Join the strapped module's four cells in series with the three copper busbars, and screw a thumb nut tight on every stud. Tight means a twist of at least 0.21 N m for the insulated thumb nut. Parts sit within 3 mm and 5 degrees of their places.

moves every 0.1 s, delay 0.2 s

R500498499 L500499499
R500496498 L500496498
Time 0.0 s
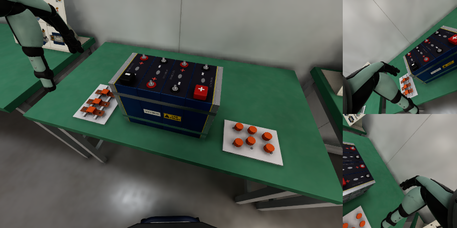C553 R560516317499600500499500600080t513490603i518589604m503589605e613511260 L455533300500600500502500400081t513510603i518411604m503410605e384509262 E499537

R500491497e499492498 L500491497e500491496
R499485496501500500500e499484495 L500485497501500500500e500482492
R499479496e499477493 L500479496e500476490
R500476496e498474493 L500476496e501474490
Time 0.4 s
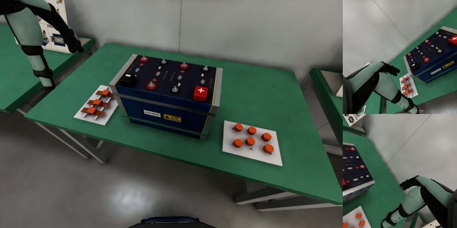C553 R560515318499600500499500600080t513490603i518589604m503589605e613511260 L455533301500600500502500400081t513510603i518411604m503410605e384509262 E499537

R500473498e496473494 L500473498e502474491
R500476500e496476496 L500476500e502478493
R500481500501500500500e498480496 L499481500501500500500e501481495
R499480500e498479496 L499480500e501479494
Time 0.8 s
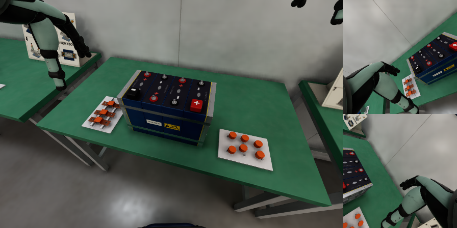C550 R560516324499600500499500600080t513490603i518589604m503589605e612512264 L455533307500600501502501400081t513510603i518411604m503410605e385509265 E499537

R500479499e498477496 L500479499e501478494
R500479498e498477495 L500480498e502478495
R500478498e497477496 L500479498e502478495
R500480499e497478497 L500480499e502479496
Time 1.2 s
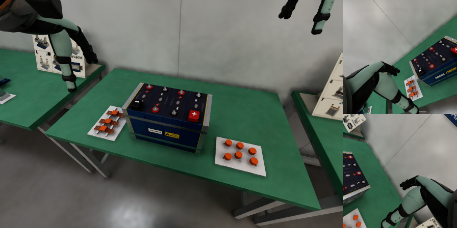C547 R560519330499600501499499600080t513490603i518589604m503589605e612513267 L454536313500600501502501400081t513510603i518411604m503410605e385511267 E499537

R499480500e497478497 L500480500e502479496
R500479500500500500500e497477497 L499479500e502479496
R500479500e497477497 L499479499500500500500e502479496
R500480499e497478497 L500479499e502479496
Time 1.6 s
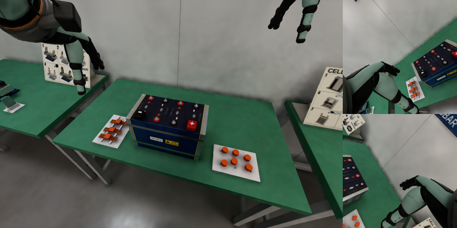C544 R560521336499600501499499600080t513490603i518589604m503589605e610514271 L454538319500600501502501400081t513510603i518411604m503410605e386511270 E499537

R500481499e497479497 L500480499e502480497
R500480500500500500500e497479498 L500480499e502480497
R499480500e497479498 L500480500500500500500e502480497
R499482499e498480498 L499482500e502481498
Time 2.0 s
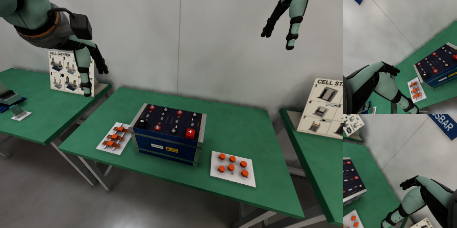C542 R560522341500600500499500600080t513490603i518589604m503589605e609514273 L454540324500600501502501400081t513510603i518411604m503410605e386512273 E499537

R500482499e498479498 L499482500e501481498
R500483500500500500500e498479498 L500483499e501480498
R500487500e499482498 L500488499e501483498
R500493500e499490499 L500493500499500500500e500489499
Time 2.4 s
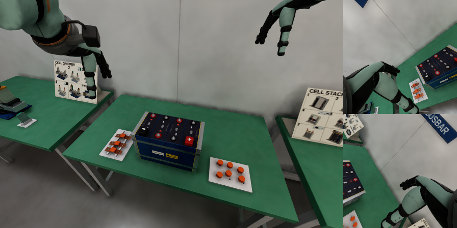C540 R560525345500600500499500600080t513490603i518589604m503589605e609514276 L454542328500600501502501400081t513510603i518411604m503410605e387513275 E499537

Le501497501
hold
R500498499500500500500
hold
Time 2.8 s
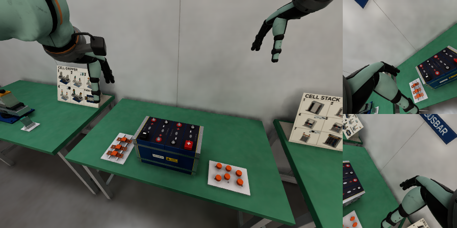C540 R560527348499600500499500600080t513490603i518589604m503589605e608514277 L454545330500600500502500400081t513510603i518411604m503410605e387512277 E499537

hold
B502502498
R499497498 B508508492
B516517484
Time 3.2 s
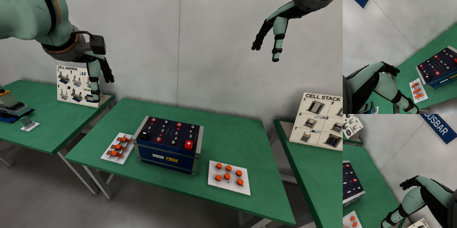C540 R560527347499600500499500600080t513490603i518589604m503589605e608514277 L454544330500600500502500400081t513510603i518411604m503410605e387512276 E499537

R495499504 B525526475
B534533467
B540538462
B543541458
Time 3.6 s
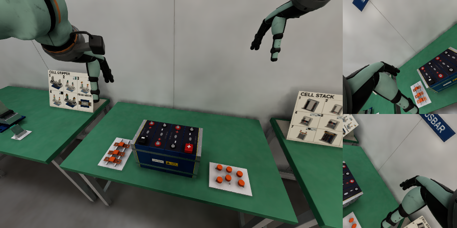C539 R559527348499600500499500600080t513490603i518589604m503589605e607514279 L453544331499600500502500400081t513510603i518411604m503410605e386513275 E499537

B544543457
B543542458
B539538461
B534533466
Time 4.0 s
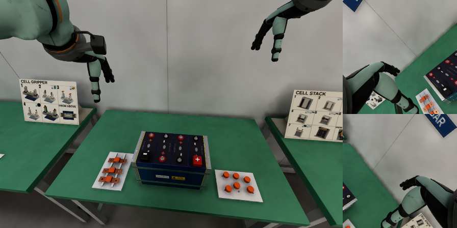C540 R560527348500600499499501600080t513490603i518589604m503589605e611514276 L454544330500600500502500400081t513510603i518411604m503410605e390512272 E499537

B527527473
B518519482
B509509491
hold
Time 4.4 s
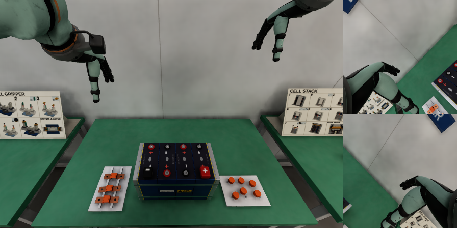C540 R560527347500600500499500600080t513490603i518589604m503589605e611514275 L454544329500600500502500400081t513510603i518411604m503410605e389512273 E499537

hold
hold
hold
L496501503
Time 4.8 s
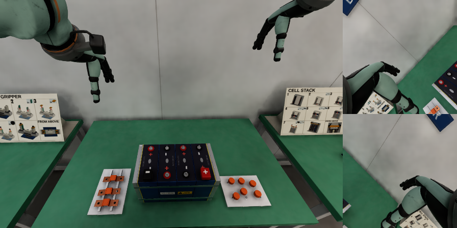C540 R560527347499600500499500600080t513490603i518589604m503589605e608514277 L454544330500600500502500400081t513510603i518411604m503410605e387512277 E499537

hold
hold
hold
hold
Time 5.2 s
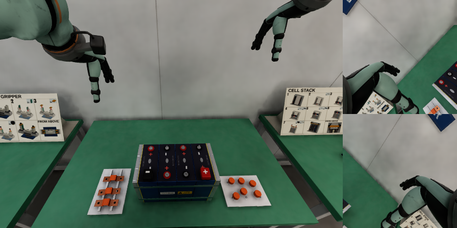C540 R560527348500600499499501600080t513490603i518589604m503589605e609514277 L454544330500600500502500400081t513510603i518411604m503410605e388512276 E499537

hold
E501512
E502535
E504559
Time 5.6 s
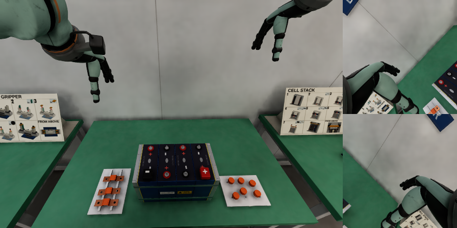C540 R560527347499600500499500600080t513490603i518589604m503589605e608514277 L454544330500600500502500400081t513510603i518411604m503410605e387512277 E499537

E504567
E503553
hold
hold
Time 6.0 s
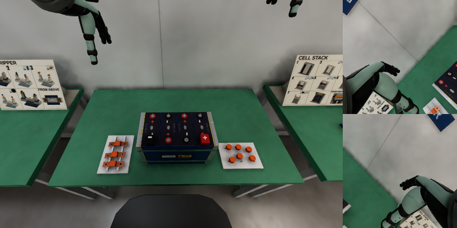C553 R561522349499600500500500600080t513490603i518589604m503589605e609509278 L456540334500600500501500400081t513510603i518411604m503410605e388508281 E500550

hold
hold
hold
hold
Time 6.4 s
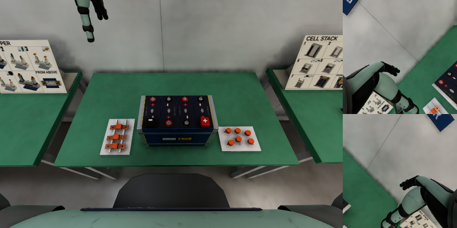C557 R562521350499600500501500600080t513490603i518589604m503589605e609508279 L456538335500600500501500400081t513510603i518411604m503410605e388507282 E500554

hold
Rm500498500
Ri498500500m500483498
Ri496500500m500460486
Ri496500500m501453466
Ri497500500m502466461
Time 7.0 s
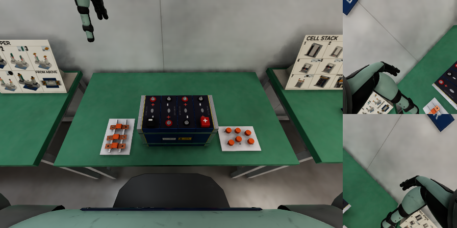C557 R562521350499600500501500600080t513490603i517589604m503585605e609508279 L456538335500600500501500400081t513510603i518411604m503410605e388507282 E500554

Rm502486472
hold
Rm500500496
hold
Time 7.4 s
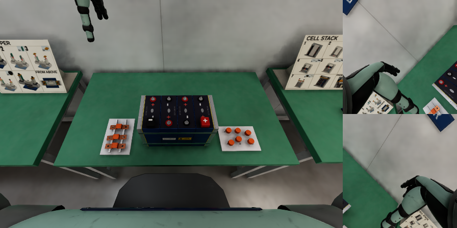C557 R562521350499600500501500600061t513490603i513589604m505537567e609508279 L456538335500600500501500400081t513510603i518411604m503410605e388507282 E500554

R499499499m500500499
R497501498499500502500
R494505497498499506500
R490508495496498510500
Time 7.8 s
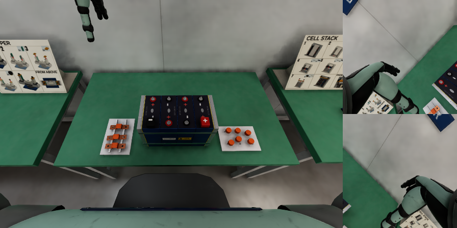C557 R561521350499600500501500600061t513489603i513589604m505537563e609508279 L456538335500600500501500400081t513510603i518411604m503410605e388507282 E500554

R486511493494498513500e503506501 L500499499
R483512491493499517500e505506498
R479512489491499521500e507510498
R476511487488500525500e508514499
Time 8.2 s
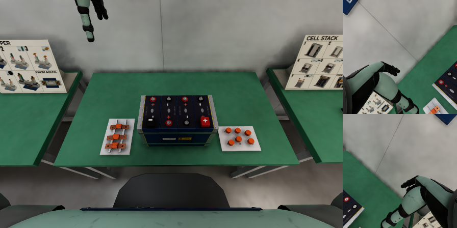C557 R556526348483598492498507600061t513489603i513589604m505537562e611510279 L456538335500600500501500400081t513510603i518411604m503410605e388507282 E500554

R474508484486501529500e509515498
R474504483483503532500e510516496
R474498482479506536500e510516495
R477491484476508539500e511518494
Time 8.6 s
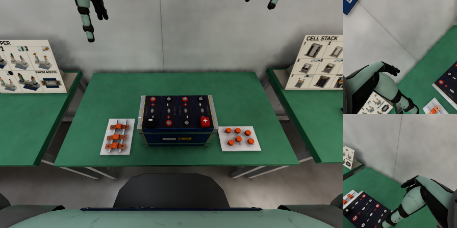C557 R544530342447581476493524597061t513489603i513589604m505537562e614516278 L456539335500600500501500400081t513510603i518411604m503410605e388507282 E500554

R481484487472510541500e511519493
R488478491468513543500e511518491
R496475498464515543500e512518488
R506474507460517544500e510516489
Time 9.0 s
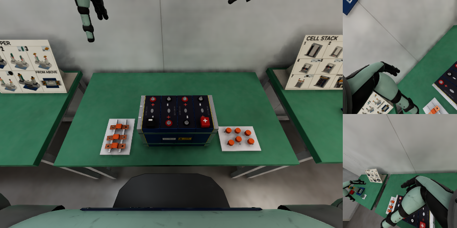C557 R533523336410525465483552584061t513489603i513589604m505537562e619522275 L456538335500600500501500400081t513510603i518411604m503410605e388507282 E500554

R515477515457518544500
R525484522453519543500
R534494528450520543500
R540507531448521542500
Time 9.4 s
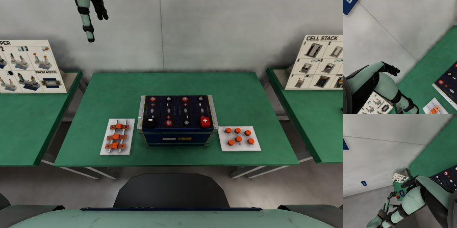C557 R538511342413451499457575550061t513489603i513589604m505537562e623529269 L456539335500600500501500400081t513510603i518411604m503410605e388507282 E500554

R543522530447520540500
R543536526447520539500
R541549520447520537500
R537558510448520535500
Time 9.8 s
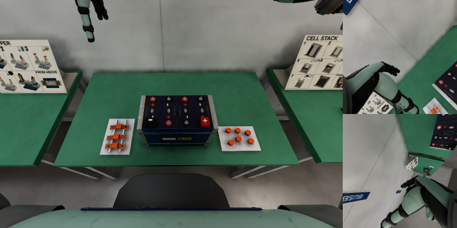C557 R558517358462438568421561512061t513489603i513589604m505537562e627534262 L456539335500600500501500400081t513510603i518411604m503410605e388507282 E500554

R531563499449519533500
R526569490449519530500e502499489
R524576482448521528500
R521581476446524530500
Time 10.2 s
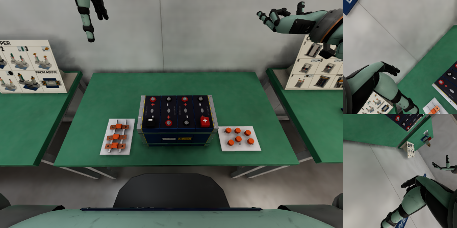C557 R573542363503491600403523505061t513489603i513589604m505537562e629535255 L456539335500600500501500400081t513510603i518411604m503410605e388507282 E500554

R517576471448526531500
R511566467453526528500
R507553466459524524500
R503541466465521520500
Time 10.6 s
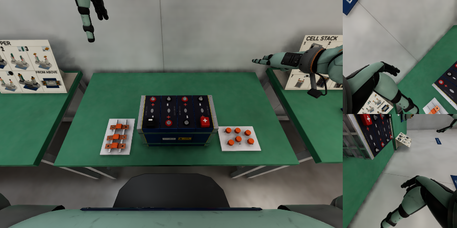C557 R584583350519576563409490541061t513489603i513589604m505537562e630536252 L456539335500600500501500400081t513510603i518411604m503410605e388507283 E500554

R500530469471518515500
R499521475477515511500
R498514481483511508500
R499508488489506505500
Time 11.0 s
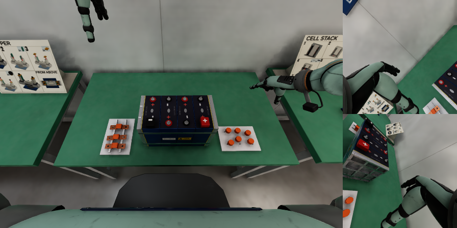C557 R585602335506599514430495571061t513489603i513589604m505537562e630537252 L456539335500600500501500400081t513510603i518411604m503410605e388507283 E500554

R499503495495502502500
hold
R499498499500500500500
hold
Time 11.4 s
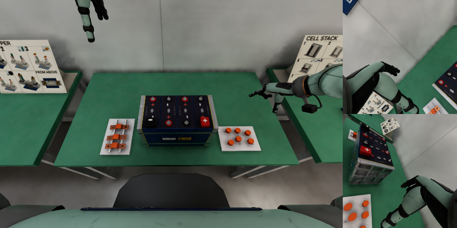C557 R584605330500600500436500577061t513489603i513589604m505537562e630538252 L456539335500600500501500400081t513510603i518411604m503410605e388507283 E500554

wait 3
R499497498
hold
hold
L498500499500501500500m500501500
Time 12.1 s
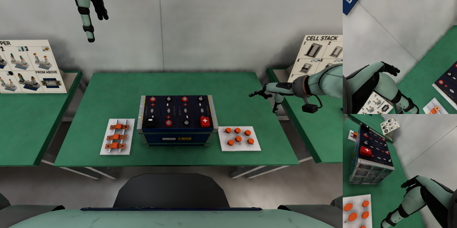C557 R584605330500600499436500577061t513489603i513589604m505537562e630538252 L456539335500600500501500400081t513510603i518411604m503410605e388507283 E500554

Rt500506501i500495501 L492510500500505500500t500494501i500506501m500506500
Rt500511501i500489501 L485521501500511500500t500489501i500511501m500512500
Rt500512501i500488501 L478529502500515500500t500488501i500512501m500512500
Rt500512500i500487500 L474533502500517499500t500488500i500511500m500512500
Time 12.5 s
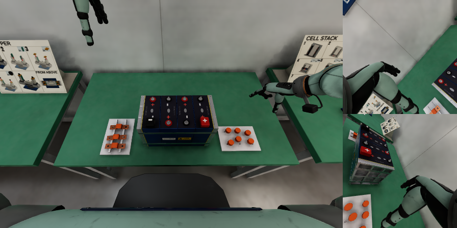C557 R584605330500600500436500577056t513493604i513586605m505537562e630538252 L454542336499600500495500400080t513507604i518415605m503414605e386509282 E500554

Rt500512500i500488500 L473536503500518499500t500489500i500511500m500512500
Rt500503500i500496500 L474537504500518500500t500496500i500502500m500502500
R500498499t501515499i501486499m500500498 L477538504500518500500t501485499i500509499m500505499
Rt500504500i500497500m499500500 L479539503500518500500t500496500i500503500m500503500
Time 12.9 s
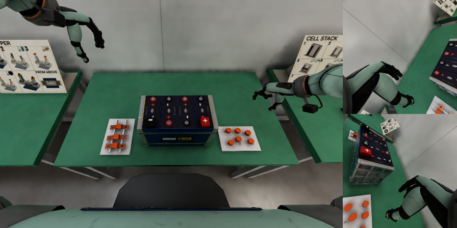C557 R584605330500600500436500577035t513506605i513571605m505537562e630538252 L445555337500600500472500404054t513494605i518428606m503428605e376520275 E500554

Rm500500501 L481539503500518500500t500490499i500507499m500505499
Rm500500501 L482540503500518500500t499503500i500499500m500502500
Rt500499500 L484542503501518500500i500499500
L486544503501518500500
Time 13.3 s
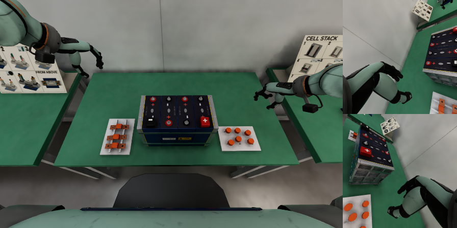C557 R584605330500600500436500577025t513513605i513565605m505537562e630538252 L434575340500600499444499417038t513484604i518435605m503433605e370528269 E500554

L489544502500518500500t500502500
L491544500500518500500
L493543500501518500500
L495542500501518500500e503524510
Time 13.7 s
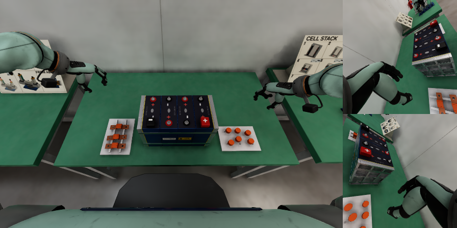C557 R584605330500600500436500577026t513513604i513566605m505537562e630538252 L429595341500600499424500435042t512488604i518433605m503433605e369537269 E500554

L496542499500518501500e506526513
L498543498500518501500e507528513
L500543498501518500500
R499499498 L500544497501518500500
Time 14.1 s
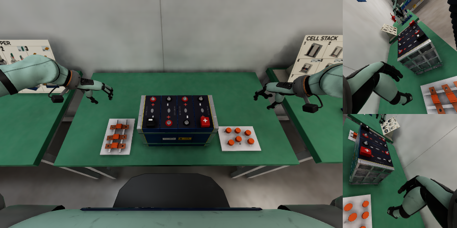C557 R584605330500600500436500577026t513513604i513566605m505537562e630538252 L427615341500600499409500459042t512488604i518433605m503433605e370548273 E500554

L500543497501518500500
R499498498 L500543497500518501500
L499543499500514501500
L499543500501509500500
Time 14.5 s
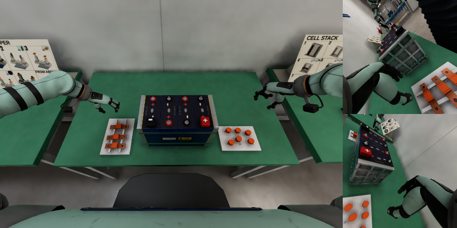C557 R584604329500600500436500577026t513513604i513566605m505537562e630537251 L427635341501600500401501485042t512488604i518433605m503433605e375562278 E500554

L499538500
L500528500501501501500
L500514499
L500503499
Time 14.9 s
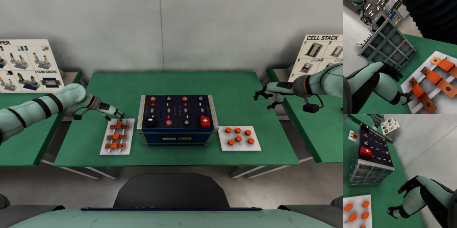C557 R584604329500600500436500577026t513513604i513566605m505537562e630537251 L427653341501600500400501497042t512488604i518433605m503433605e382575281 E500554

hold
hold
hold
hold
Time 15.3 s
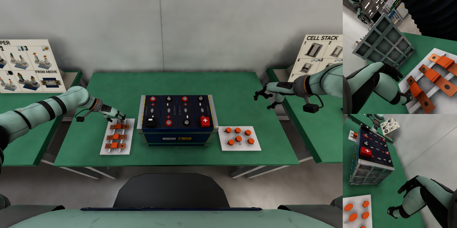C557 R584604329500600500436500577026t513513604i513566605m505537562e630537251 L427655341500600500400500497042t512488604i518433605m503433605e383578282 E500554

L499498499
L499497499
hold
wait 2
L499507497
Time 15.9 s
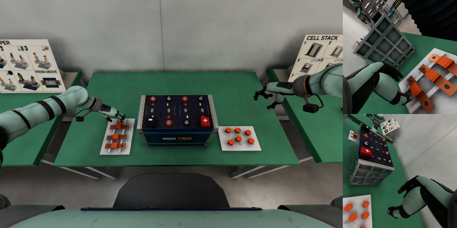C557 R584604329500600500436500577026t513513604i513566605m505537562e630537251 L427655341500600500400500497042t512488604i518433605m503433605e383578282 E500554

L498516494e505507501
L499520495
L500520497
L499518498
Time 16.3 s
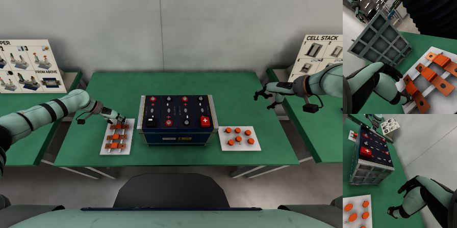C557 R584604329500600500436500577026t513513604i513566605m505537562e630537251 L426660340500600500400500497042t512488604i518433605m503433605e384579282 E500554

L499513499
L500507500
hold
hold
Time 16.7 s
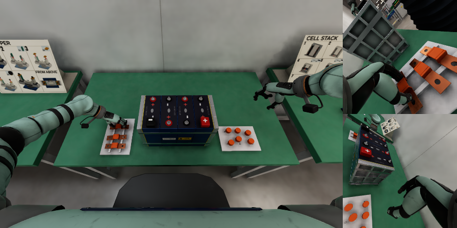C557 R584604329500600499436500577026t513513604i513566605m505537562e630537251 L426667339500600500400500497042t512488604i518433605m503433605e388584282 E500554

Lt500497500i500503500m500502500
Lt500495500i500505500m500504500
L499498499
Lt500495500i500505500m500504500
Lt500496500i500505500m500504500
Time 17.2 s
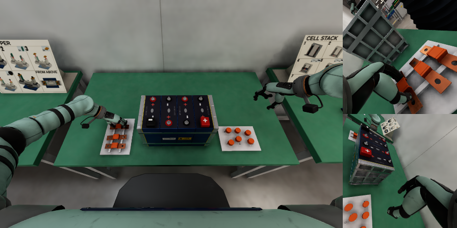C557 R584604330500600499436500577026t513513604i513566605m505537562e630537252 L426668340500600500400500497039t513487604i518435605m504435605e388585282 E500554

Lt500496500i500505500m500504500
Lt500496500i500505500m500504500
Lt500499500i500501500m500504500
Lt500501500i500499500m500504501
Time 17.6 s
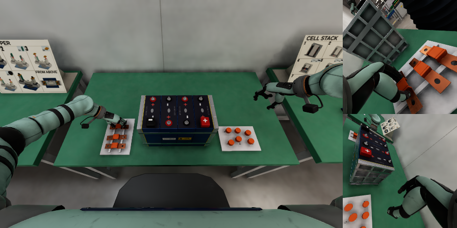C557 R584604329500600500436500577026t513513604i513566605m505537562e630537251 L426668339500600500400500497028t513482605i518441605m504441605e388585282 E500554

L500495499t500493499i500505499m500501500
L500481499t501485497i500510498m500502499
L500466499t502479494i499513496m500504497
L501454500m500505497
L502447501t502481494i499514496m500507498e483467500
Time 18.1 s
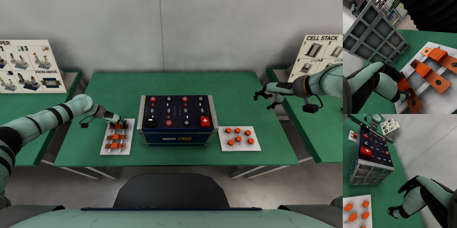C557 R584604329500600499436500577026t513513604i513566605m505537562e630537251 L426664339500600500400500497026t513481605i518442605m504442606e386583281 E500554

L503445500
L505446499
L509448499
L514450500
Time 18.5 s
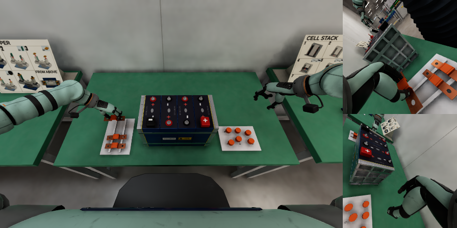C557 R584604329500600499436500577026t513513604i513566605m505537562e630537251 L427643340500600501400500497025t513479604i517442605m503442605e378569280 E500554

L523454503
L532459505
L540466506e512486519
L545472505e517490523
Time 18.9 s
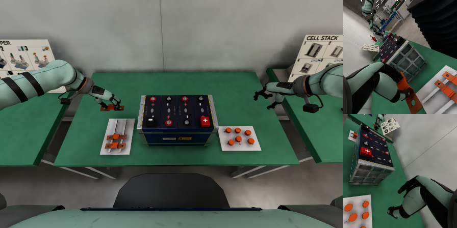C557 R584604329500600500436500577026t513513604i513566605m505537562e630537251 L434622341500600501400500497025t513480604i517443605m503442605e376558281 E500554

L549479504e521495525
L551486504e525498527
L551491504500501499500
L552494504
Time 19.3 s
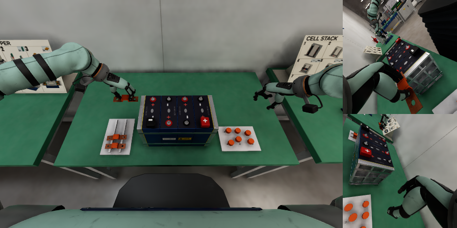C557 R584605330500600499436500577026t513513604i513566605m505537562e630537251 L453610343500600500400500497025t513480604i517443605m503442605e383554291 E500554

L553495505
L554496505
L553498506
L551498507501501500500
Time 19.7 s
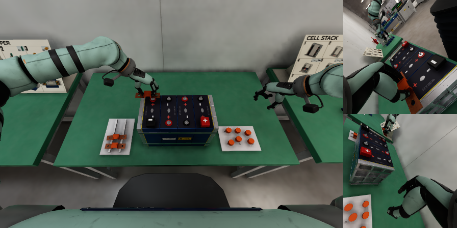C557 R584604329500600499436500577026t513513604i513566605m505537562e630537251 L476607345500600499400500498025t513480604i517443605m503442605e397554302 E500554

L550498507
L550500508e548500514
L551502507e550501511
L549505505e549505506
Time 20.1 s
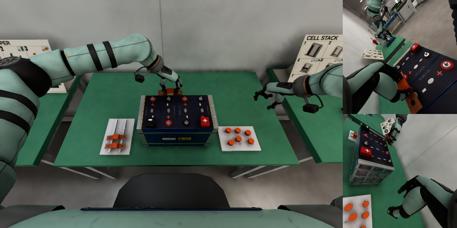C557 R584604329500600499436500577026t513513604i513566605m505537562e630537251 L499607349499600499400499499025t513480604i517443605m503442605e416556311 E500554

L535513502
L519517500
L507512499
L500504499
